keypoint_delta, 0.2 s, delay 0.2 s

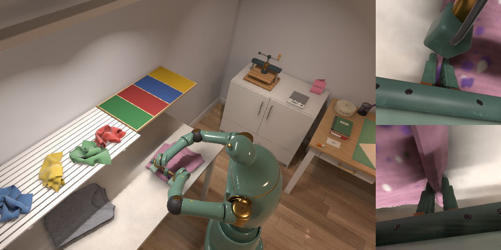R -121 1500 1071, -32 89 31, -58 7 -81, 14. L -3 1500 973, -36 87 34, 58 -7 81, 10. Base. Camera 2302, 5 70 71, 100 -8 0

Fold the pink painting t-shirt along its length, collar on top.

R503499509496502491507501507 L501497506500501496505501503 B500500500
